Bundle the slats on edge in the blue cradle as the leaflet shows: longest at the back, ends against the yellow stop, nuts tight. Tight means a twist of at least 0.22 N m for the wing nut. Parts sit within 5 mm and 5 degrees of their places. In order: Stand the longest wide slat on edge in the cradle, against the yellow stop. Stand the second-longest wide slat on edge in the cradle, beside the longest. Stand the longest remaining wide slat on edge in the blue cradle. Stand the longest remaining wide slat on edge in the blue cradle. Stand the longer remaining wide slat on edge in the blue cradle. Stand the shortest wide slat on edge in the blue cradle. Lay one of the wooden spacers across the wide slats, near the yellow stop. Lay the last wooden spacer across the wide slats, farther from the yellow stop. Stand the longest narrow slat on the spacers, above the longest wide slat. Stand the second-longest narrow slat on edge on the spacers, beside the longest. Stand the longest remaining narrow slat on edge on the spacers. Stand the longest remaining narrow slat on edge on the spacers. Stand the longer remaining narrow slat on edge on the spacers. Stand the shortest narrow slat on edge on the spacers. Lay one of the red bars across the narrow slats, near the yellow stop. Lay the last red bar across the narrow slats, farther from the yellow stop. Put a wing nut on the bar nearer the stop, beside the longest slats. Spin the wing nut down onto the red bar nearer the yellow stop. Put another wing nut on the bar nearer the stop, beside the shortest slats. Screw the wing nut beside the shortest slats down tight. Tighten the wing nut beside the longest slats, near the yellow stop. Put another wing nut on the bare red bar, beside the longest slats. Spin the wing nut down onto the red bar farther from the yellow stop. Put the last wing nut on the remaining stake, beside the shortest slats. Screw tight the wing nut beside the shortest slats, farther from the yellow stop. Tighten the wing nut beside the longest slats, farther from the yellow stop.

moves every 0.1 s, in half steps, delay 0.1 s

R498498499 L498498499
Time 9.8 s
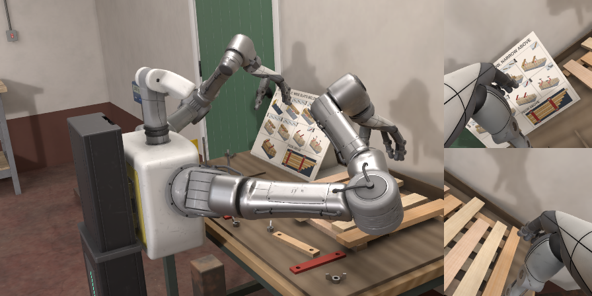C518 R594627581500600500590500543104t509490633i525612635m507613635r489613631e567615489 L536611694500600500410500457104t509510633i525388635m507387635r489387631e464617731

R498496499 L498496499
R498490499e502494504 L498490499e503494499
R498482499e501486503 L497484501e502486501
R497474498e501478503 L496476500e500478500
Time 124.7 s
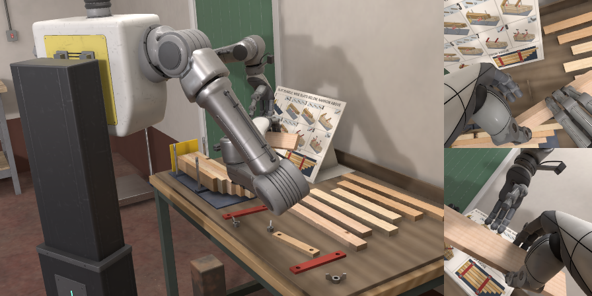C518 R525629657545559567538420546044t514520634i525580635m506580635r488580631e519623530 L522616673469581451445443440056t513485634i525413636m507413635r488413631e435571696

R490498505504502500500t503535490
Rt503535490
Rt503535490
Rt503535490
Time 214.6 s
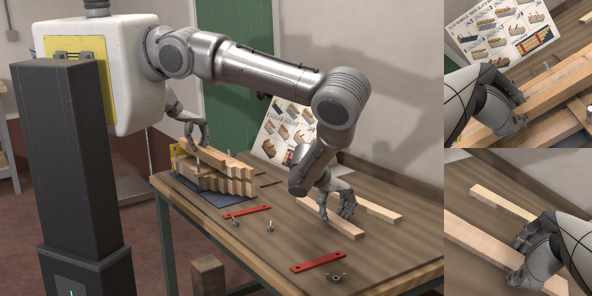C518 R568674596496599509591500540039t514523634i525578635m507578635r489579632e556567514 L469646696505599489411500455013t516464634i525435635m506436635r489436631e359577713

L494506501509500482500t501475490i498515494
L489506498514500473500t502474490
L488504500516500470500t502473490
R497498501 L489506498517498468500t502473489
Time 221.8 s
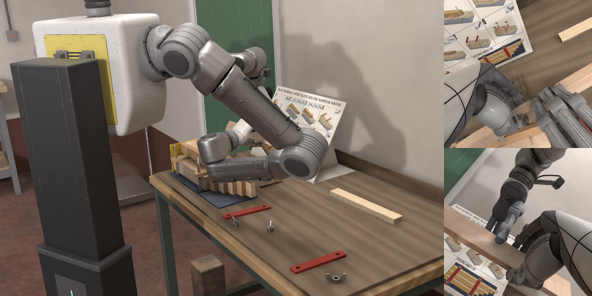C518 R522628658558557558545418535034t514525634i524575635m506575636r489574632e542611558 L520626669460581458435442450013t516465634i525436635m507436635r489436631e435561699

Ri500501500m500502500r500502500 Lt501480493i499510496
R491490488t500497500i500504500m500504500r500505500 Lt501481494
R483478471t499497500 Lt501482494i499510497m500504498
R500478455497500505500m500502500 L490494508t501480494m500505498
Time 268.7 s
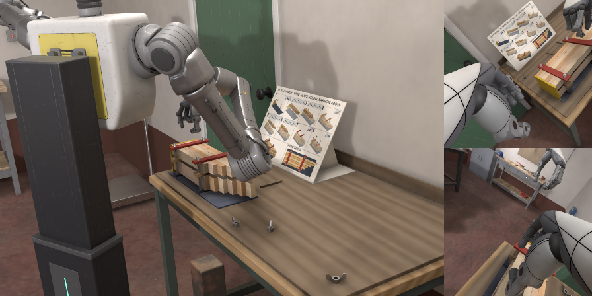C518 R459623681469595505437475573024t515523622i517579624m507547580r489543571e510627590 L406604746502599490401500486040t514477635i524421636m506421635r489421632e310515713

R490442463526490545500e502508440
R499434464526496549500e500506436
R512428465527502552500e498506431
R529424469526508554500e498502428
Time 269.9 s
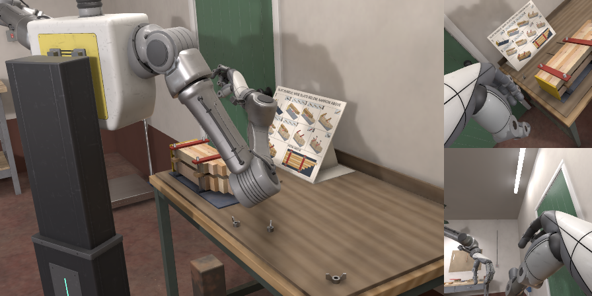C518 R492585669424516563528421554024t515523622i517579624m507547580r489543571e510623543 L406604746502600490401500486040t514477635i524421636m506421635r489421632e310515713

R644574476466552547500e485474418
R636600467459550547500e480472422
R624618452453546549500e474474428
R609628438449542551500e466478434
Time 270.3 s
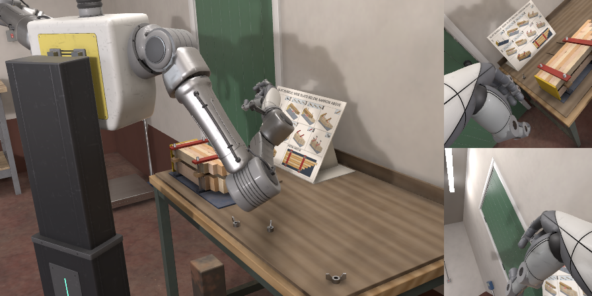C518 R522602665445512582569451553024t515523622i517579624m507547580r489543571e507616526 L406604746502600490401500486040t514477635i524421636m506421635r489421632e310515713

R596622425452540555500e453488443
R584604413459540562500e432502453
R574580400468538570500e407518468
R566558383477538568500e388530480
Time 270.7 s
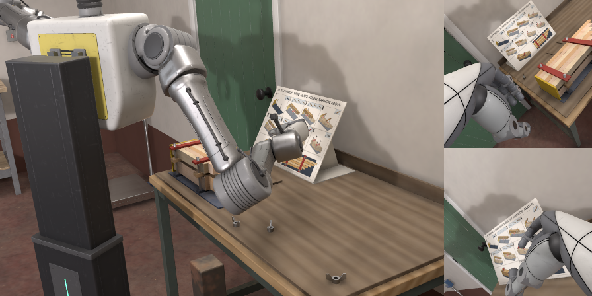C518 R543626650461519590592501539024t515523622i517579624m507547580r489543571e496615516 L406604746502600490401500486040t514477635i524421636m506421635r489421632e310515713

R558542364481532549500e383530488
R558538346473522516500e398522493
R558538334460506485500e428508491
R558536334449492461500e458496488
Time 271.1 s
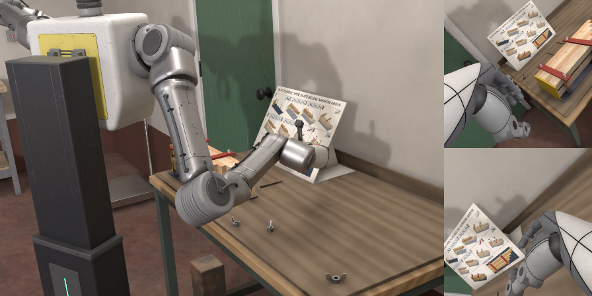C518 R556635621474526593594530518024t515523622i517579624m507547580r489543571e476618512 L406604746502600490401500486040t514477635i524421636m506421635r489421632e310515713

R555532343445482452500e482490484
R550526352445476452500e496486483
R543520355447474453500e500486481
R535510360448470456500e503484480
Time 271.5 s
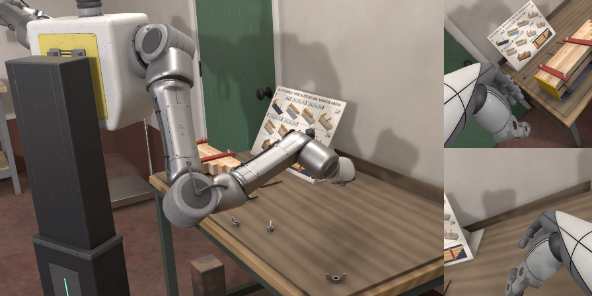C518 R567643589478566572597506524024t515523622i517579624m507547580r489543571e473615508 L406604746502600490401500486040t514477635i524421636m506421635r489421632e310515713

R526506363450468459500e503482480
R516502369453464466500e504480479
R506496377457462471500e503478476
R496492389461460476500e503476476
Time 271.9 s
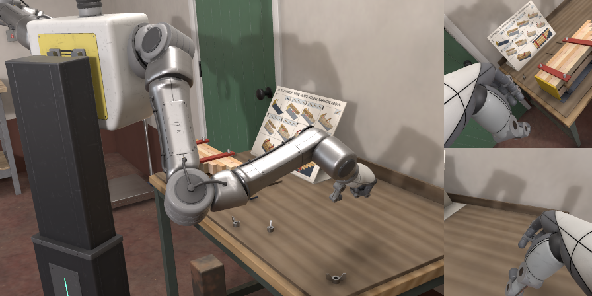C518 R572645560486590541588492547024t515523622i517579624m507547580r489543571e474611504 L406604746502600490401500486040t514477635i524421636m506421635r489421632e310515713

R487488400466458479500e500472474
R479486409473456483500e501470472
R474482420477454488500e501470472
R471482430480454490500e501468472
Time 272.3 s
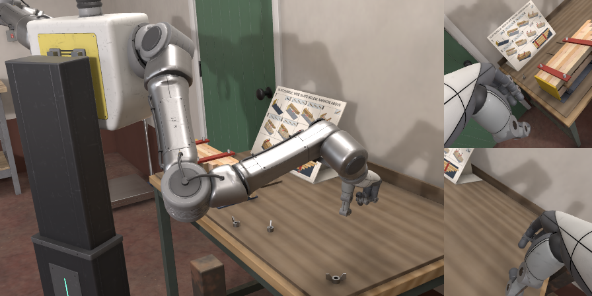C518 R569643539491598517568494573024t515523622i517579624m507547580r489543571e473606498 L406604746502600490401500486040t514477635i524421636m506421635r489421632e310515713

R468480442485456491500e500468474
R468478449488458493500e498468473
R468478457490460494500e500470477
R468478464493460496500e499472478
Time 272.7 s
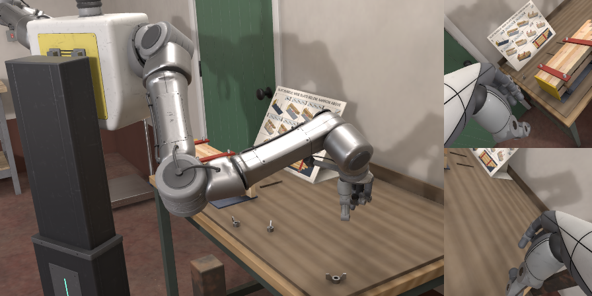C518 R563639528495600504542498591024t515523622i517579624m507547580r489543571e472599493 L406604746501600490401500486040t514477635i524421636m506421635r489421632e310515713

R471478470496464495500
R475480475498468496500
R479482477499474497500
R481486481498478499500
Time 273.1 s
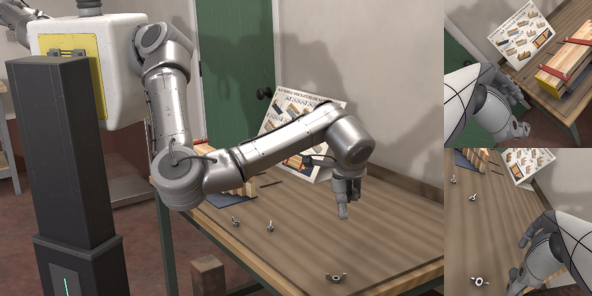C518 R557635522499600500518500598024t515523622i517579624m507547580r489543571e472594489 L406604746501600490401500486040t514477635i524421636m506421635r489421632e310515713

R486488489498482499500
R489490491500488500500
R494494494501494498500
hold
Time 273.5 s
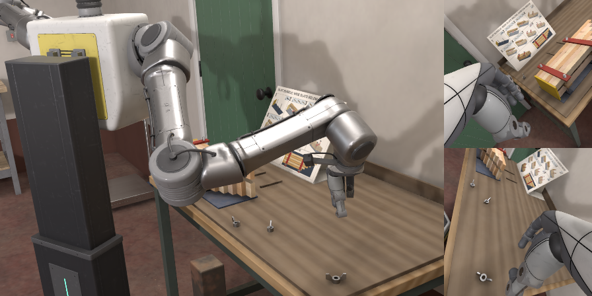C518 R555633520500600500507500600024t515523622i517579624m507547580r489543571e471592488 L406604746501600490401500486040t514477635i524421636m506421635r489421632e310515713

hold
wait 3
R496500500
hold
hold
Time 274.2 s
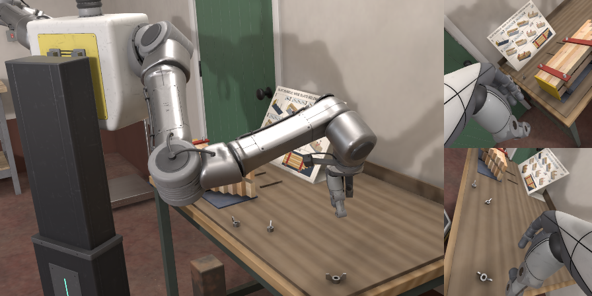C518 R555633520500600500507500600024t515523622i517579624m507547580r489543571e471592488 L406604746501600490401500486040t514477635i524421636m506421635r489421632e310515713

hold
R498524499t501503500i500497500
R498552499t500502499i500498499
R498580499500498500500t501507499i501493498m500500498r500501499
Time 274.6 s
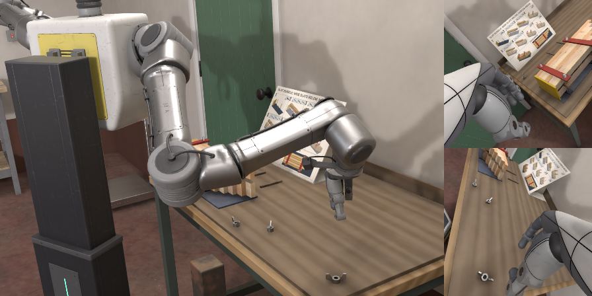C518 R554638520500600500507500600021t515525622i517577624m507547580r489543571e471594489 L406604746502600490401500486040t514477635i524421636m506421635r489421632e310515713

R498594499t500502500i500498500m499500500r500500501
R498602499500500500500t500503500i500497500r500501500
R498600499t500509498i501491498m500500498r500500498e503542533
R497582501500500500500t500500501i500500501m500500501r500500501e504536528
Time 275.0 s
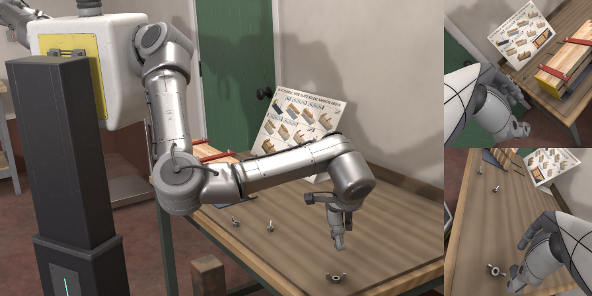C518 R554659520500600501506500600014t516529622i518572623m506547579r489544570e471602495 L406604746502600490401500486040t514477635i524421636m506421635r489421632e310515713

R497556501t500498501i500502501r500499501e505524519
R498528499t499495501m500500502
R498508499498500499500
hold
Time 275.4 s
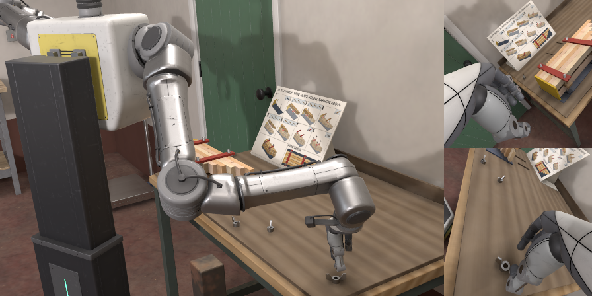C518 R554667520499600500506500600016t516528622i518574624m507547580r489543571e472605498 L406604746501600490401500486040t514477635i524421636m506421635r489421632e310515713

hold
R499516497
R499534497500502500500
R501544498
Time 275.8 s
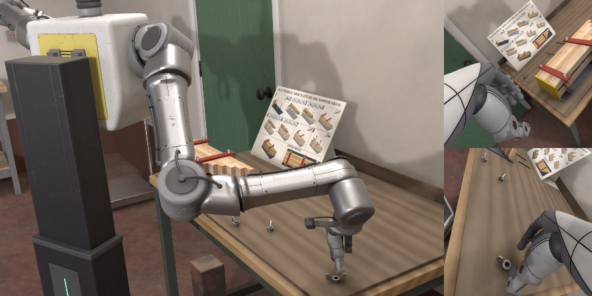C518 R554670520499600500507500600017t516528622i518574624m507547580r489543571e472606499 L406604746502600490401500486040t514477635i524421636m506421635r489421632e310515713

R499542497499502497500
R499534497
R498524499
R498512499
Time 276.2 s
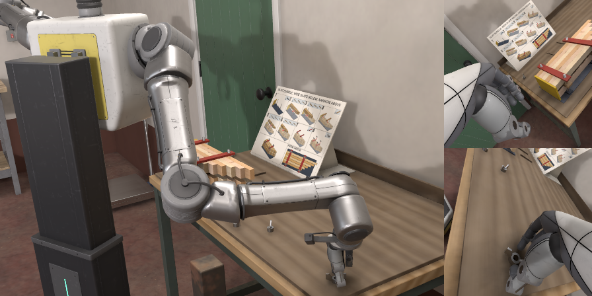C518 R555678520500600500508500600017t516528622i518574624m507547580r489543571e473609501 L406604746501600490401500486040t514477635i524421636m506421635r489421632e310515713

hold
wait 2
R498500499t501504500i500496500
R498502499t501505500i500495500
Rt501505500i500495500
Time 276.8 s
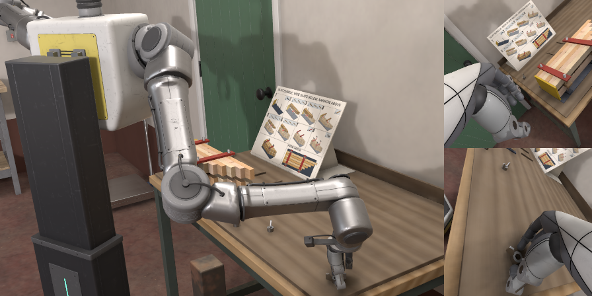C518 R555678520501600500508500600014t516529622i518573624m507547580r489543571e473609502 L406604746501600490401500486040t514477635i524421636m506421635r489421632e310515713

Rt501505500i501495500
Rt501505500i501495500
Rt501505500i501495500
Rt500501500i499500500
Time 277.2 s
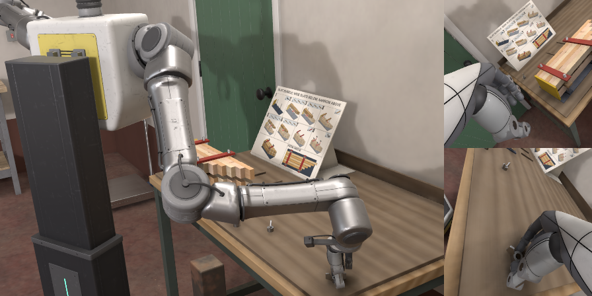C518 R555678520501600500508500600006t517535622i519568624m507547580r489543571e473609502 L406604746502600490401500486040t514477635i524421636m506421635r489421632e310515713

Rt500503499i500497499m500500499r500501499
R499498497t500504498i500495498m500500496r500500497
R501490498i501495498
R501468503t500505499i501495498m500500497r500500497
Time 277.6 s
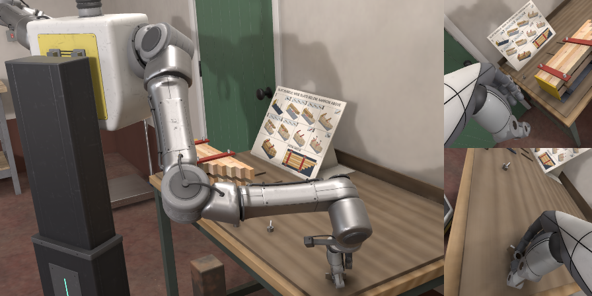C518 R554678520500600500508500600005t517535622i518567624m507547578r489543570e472609501 L406604746501600490401500486040t514477635i524421636m506421635r489421632e310515713

R498448515t500505499m500500497r500500497
R495442553500504500500t500505499m500500497r500500497
R495446596502508501500t500504499m500500497r500500497
R493452621502508501500t500504499m500500497r500501497e488528528
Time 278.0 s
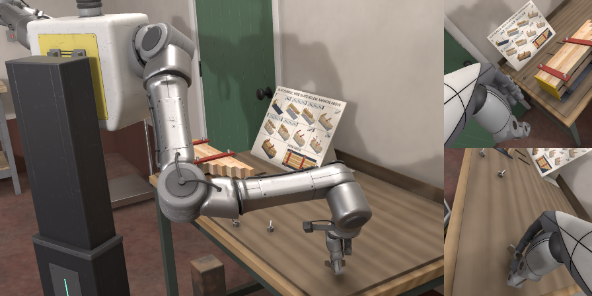C518 R554668527501600499509501600004t517536622i519567623m507547574r489543566e469608500 L406604745501600490401500486040t514477635i524421636m506421635r489421632e310515713

R493454630502508501500
R496454632500510500500t500504499m500501497r500501498
R494456631500510500500
R494456631503508499500t500504499r500501499e520538548
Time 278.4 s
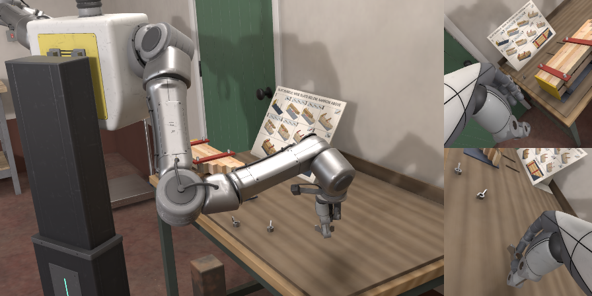C518 R553659554500600499516501599005t517536622i519567623m507548570r489544563e470615507 L406604746501600490401500486040t514477635i524421636m506421635r489421632e310515713

R493454630503508499500e526542556
R493454630503510499500e533542561
R490456630503510499500e539540566
R484458631503508499500e541538575
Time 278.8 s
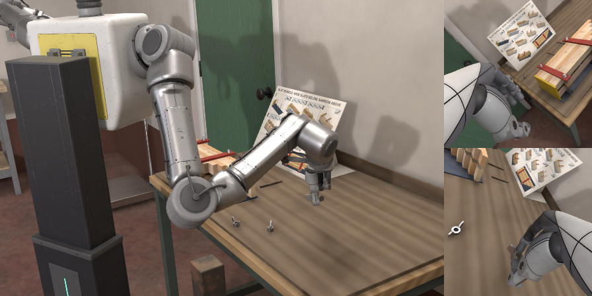C518 R552650582500600499523501597005t517536622i519567623m507548570r489545562e477624520 L406604746501600490401500486040t514477635i524421636m506421635r489421632e310515713

R480462631502508501500e540538584
R474466630502510501500e535538592
R469468629501510498500e530536599
R462470629501510498500e524532605
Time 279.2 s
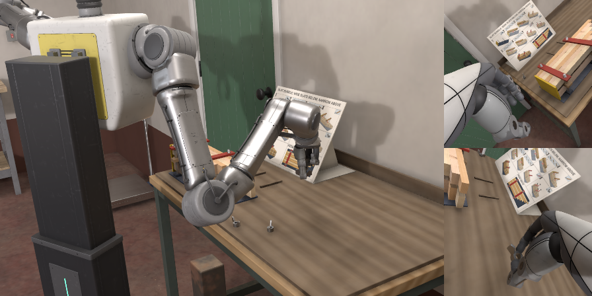C518 R547642610500600500530500596005t517536622i519567623m507548570r489545562e484631538 L406604746501600490401500486040t514477635i524421636m506421635r489421632e310515713

R456474628500510500500e516528611
R448478625502510501500e506524612
R444482625503510499500e501516604
R438486622501508498500t500505498r500501499e514508584
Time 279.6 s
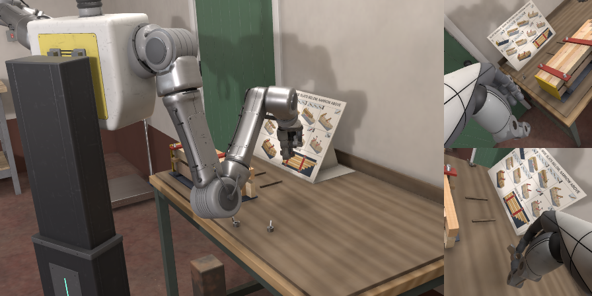C518 R538637637500600500537500593005t517536622i519566623m507548570r489545562e485636561 L406604746501600490401500486040t514477635i524421636m506421635r489421632e310515713

R435488620500508500500t500505499e527498571
R428494616500510500500e522498570
R425498613502510501500t500504499e522494570
R420502610503510499500e529490567
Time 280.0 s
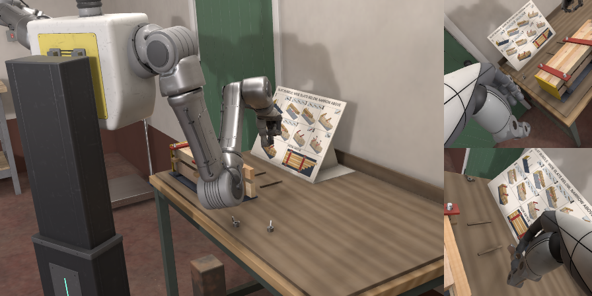C518 R523636662500600499543501590005t517536622i519567623m507548570r489546561e490636576 L406604746502600490401500486040t514477635i524421636m506421635r489421632e310515713

R417504606503508499500e534484571
R414506604502508501500e530482577
R412508603502510501500e524478586
R411508602502510501500t500504499e532468593
